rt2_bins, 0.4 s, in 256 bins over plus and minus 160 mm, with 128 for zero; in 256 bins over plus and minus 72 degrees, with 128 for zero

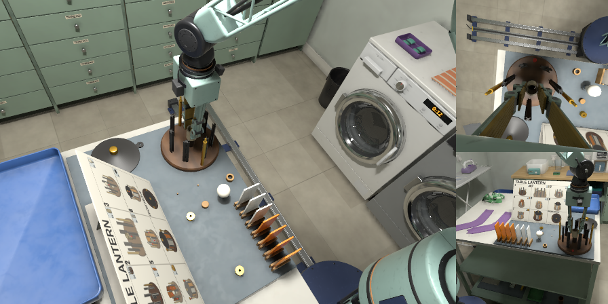R 426 -751 941, 0 0 -100, 0 100 0, 33. Camera 712 -229 1686, -38 -43 -82, -87 48 15

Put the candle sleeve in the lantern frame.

0 128 128 124 128 128 128 212
